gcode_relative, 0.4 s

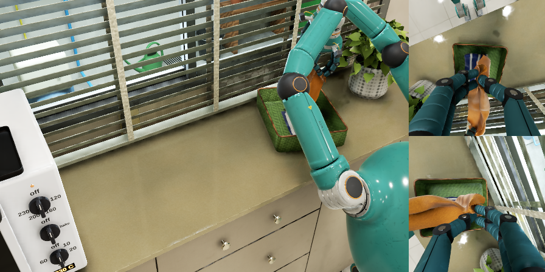R 635 -81 331, 30 18 -94, 90 -39 21, 0, tips 0 -8 146, 12 4 147, -12 3 146. L 445 -1 333, 7 -8 -99, 37 93 -5, 0, tips 0 11 146, 12 -5 147, -12 -5 147. Base. Camera -446 983 1055, 68 -39 -62, -50 -86 -1

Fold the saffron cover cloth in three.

T1 G91 G1 X0.0 Y0.0 Z0.0 A0.0 B0.0 C0.0 S0.5
